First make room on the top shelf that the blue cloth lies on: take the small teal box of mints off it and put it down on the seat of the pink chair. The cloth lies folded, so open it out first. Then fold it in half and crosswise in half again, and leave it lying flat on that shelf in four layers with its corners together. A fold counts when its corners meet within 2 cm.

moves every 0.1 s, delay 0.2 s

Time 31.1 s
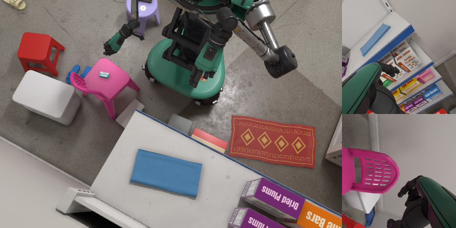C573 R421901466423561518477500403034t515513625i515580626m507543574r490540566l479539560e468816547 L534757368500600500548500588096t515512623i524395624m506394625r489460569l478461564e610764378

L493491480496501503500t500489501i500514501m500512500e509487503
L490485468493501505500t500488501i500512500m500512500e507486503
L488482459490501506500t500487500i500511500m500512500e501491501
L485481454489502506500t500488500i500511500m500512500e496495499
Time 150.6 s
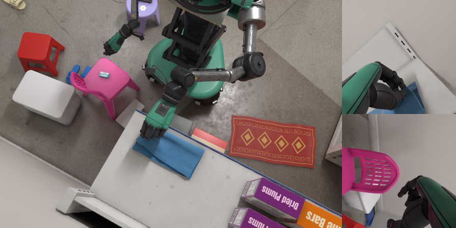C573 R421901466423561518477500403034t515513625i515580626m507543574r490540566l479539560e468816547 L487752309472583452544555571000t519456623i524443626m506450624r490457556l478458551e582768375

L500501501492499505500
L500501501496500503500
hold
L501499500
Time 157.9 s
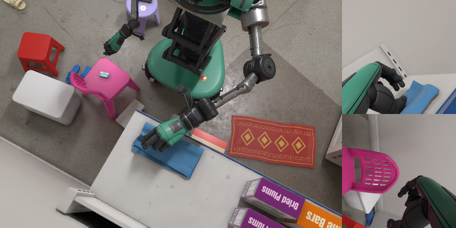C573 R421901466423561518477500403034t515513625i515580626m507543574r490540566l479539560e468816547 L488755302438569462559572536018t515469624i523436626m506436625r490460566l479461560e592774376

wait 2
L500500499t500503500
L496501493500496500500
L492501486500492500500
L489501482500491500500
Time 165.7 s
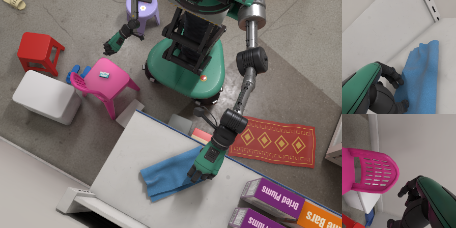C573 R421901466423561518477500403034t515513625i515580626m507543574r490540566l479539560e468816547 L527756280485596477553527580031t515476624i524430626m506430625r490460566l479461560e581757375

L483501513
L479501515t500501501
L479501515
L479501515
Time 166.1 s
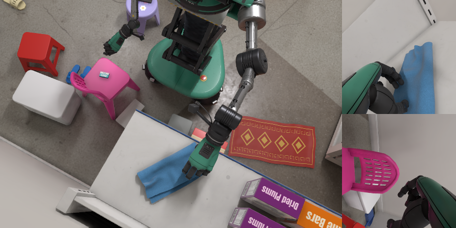C573 R421901466423561518477500403034t515513625i515580626m507543574r490540566l479539560e468816547 L522756284485596477553527580031t515476624i524430626m506430625r490460566l479461560e581759375

L480502515
L481501515
L484501511
L491501506t502502501
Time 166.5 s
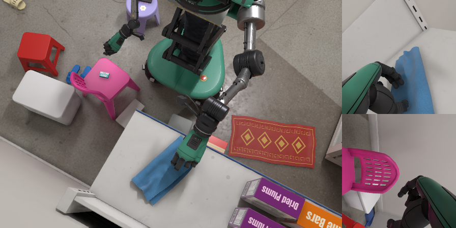C573 R421901466423561518477500403034t515513625i515580626m507543574r490540566l479539560e468816547 L513756290485596477553528580031t514476624i524430626m506430625r490460566l479461560e579762375

hold
hold
Lt502503500
L500497500t501504500
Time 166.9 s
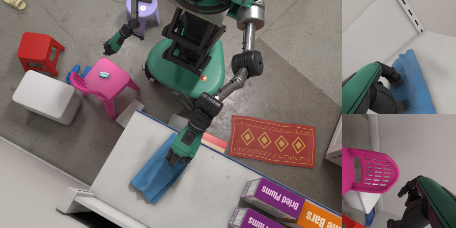C573 R421901466423561518477500403034t515513625i515580626m507543574r490540566l479539560e468816547 L510756293485596477553527580031t515476625i524430626m506430625r490460566l479461560e578763375

L500491500
L502488501502502498500
L505490504505504495500t500501500
L507494507507506493500t499499500
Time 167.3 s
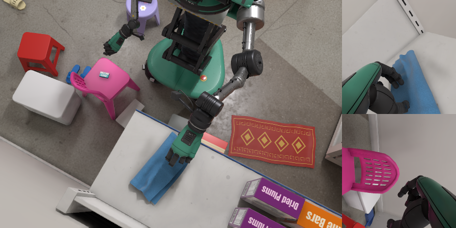C573 R421901466423561518477500403034t515513625i515580626m507543574r490540566l479539560e468816547 L510754293486596478553527580034t516479625i524430626m506430625r490460566l479461560e578761375

L507497508508508492500t499498500
L508498508509508491500
L506498507507506493500
L504498505505504495500
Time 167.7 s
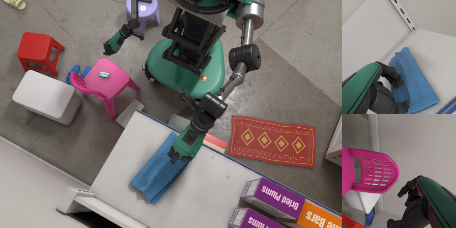C573 R421901466423561518477500403034t515513625i515580626m507543574r490540566l479539560e468816547 L513752296494599489563512577033t515478625i524430626m506430625r490460566l479461560e574753377

hold
hold
hold
hold
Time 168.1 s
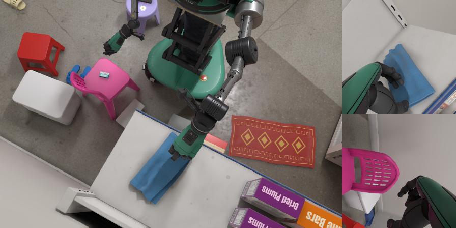C573 R421901466423561518477500403034t515513625i515580626m507543574r490540566l479539560e468816547 L515752298500600495567503574032t515477625i524430626m506430625r490460566l479461560e569745379

hold
L499501500
L498503500
L498505500500499500500
L498505499
L498505499500499500500
L497505499
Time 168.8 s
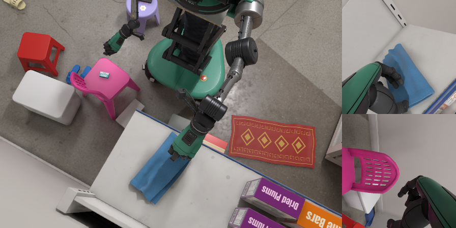C573 R421901466423561518477500403034t515513625i515580626m507543574r490540566l479539560e468816547 L514753298500600495567503574032t515477625i524430626m506430625r490460566l479461560e569747379

L498505500499499500500
L498504500
L500504500
L500505500
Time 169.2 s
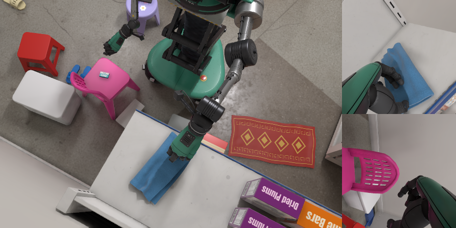C573 R421901466423561518477500403034t515513625i515580626m507543574r490540566l479539560e468816547 L513756297500600495566504575032t515477625i524430626m506430625r490460566l479461560e570750378

L500505500
L500505500
L500506500i500499500
L500500500
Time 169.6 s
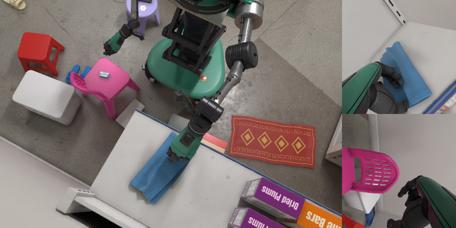C573 R421901466423561518477500403034t515513625i515580626m507543574r490540566l479539560e468816547 L513757297500600495566504575032t515477625i523430626m506430625r490460566l479461560e570751378

L500499499t501501500m500499500
hold
hold
hold
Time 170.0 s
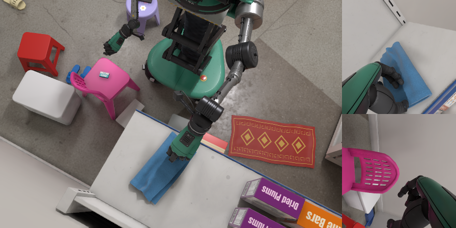C573 R421901466423561518477500403034t515513625i515580626m507543574r490540566l479539560e468816547 L513757297500600495566504575033t515477625i523429625m506429625r490460566l479461560e570751378

hold
Lt500498500i500502500m500502500
Lt500495500i500505500m500505500
Li500505500
L500501500t500495500i500506500m500505500
Lt500495500i500506500m500505500
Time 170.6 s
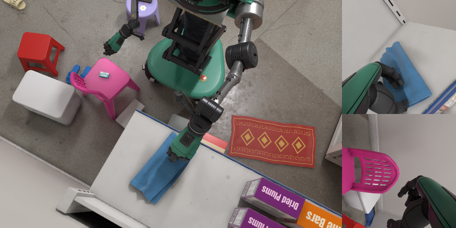C573 R421901466423561518477500403034t515513625i515580626m507543574r490540566l479539560e468816547 L513757297500600495566504575028t515475624i523432626m506432625r490460566l479461560e570751378

Lt500495500i500506500m500505500
Li500506500m500505500
Lt500495500i500506500m500505500
Lt500495500i500507500m500505500
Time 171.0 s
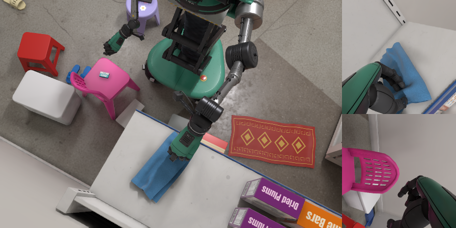C573 R421901466423561518477500403034t515513625i515580626m507543574r490540566l479539560e468816547 L513757297500600495566504575017t515470625i524438626m506438625r490460566l479461560e570751378

Lt500494500i500507500m500506500
L500502500t500493499i500508499m500506499
Lt501492499i500509498m500506499
Li500509498m500506499
